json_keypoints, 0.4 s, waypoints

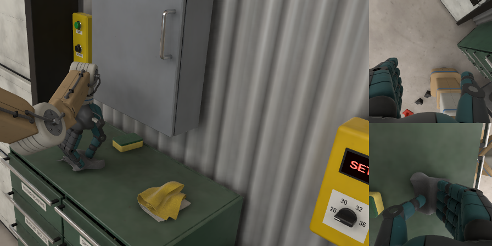R 593 -434 33, -3 3 -100, -64 77 4, 28, tips 0 -27 178, 43 27 183, 14 27 183, -14 27 183, -43 27 183. L 655 241 -12, 0 0 -100, 0 -100 0, 156, tips 0 97 180, 43 -93 183, 14 -93 183, -14 -93 183, -43 -93 183. Camera -474 -667 634, 91 -8 -40, -4 -99 9
{"right": {"points": [596.7, -437.5, 152.6, 608.8, -452.3, 31.7, 577.8, -415.1, 33.8], "thumb": [0.0, -26.8, 178.5], "index": [42.7, 27.5, 182.8], "middle": [14.2, 27.5, 182.8], "ring": [-14.2, 27.5, 182.8], "little": [-42.7, 27.5, 182.8]}, "left": {"points": [655.0, 241.1, 107.5, 654.9, 153.2, -12.7, 654.6, 329.6, -12.3], "thumb": [0.0, 96.6, 180.2], "index": [42.7, -93.4, 183.4], "middle": [14.2, -93.4, 183.4], "ring": [-14.2, -93.4, 183.4], "little": [-42.7, -93.4, 183.4]}}

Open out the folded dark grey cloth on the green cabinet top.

{"right": {"points": [596.9, -437.7, 149.5, 611.4, -455.0, 28.4, 575.8, -412.0, 30.9], "thumb": [0.0, -32.0, 180.3], "index": [42.7, 29.4, 183.4], "middle": [14.2, 29.4, 183.4], "ring": [-14.2, 29.4, 183.4], "little": [-42.7, 29.4, 183.4]}, "left": {"points": [654.8, 241.1, 107.5, 654.8, 153.0, -12.5, 654.5, 329.4, -12.4]}}
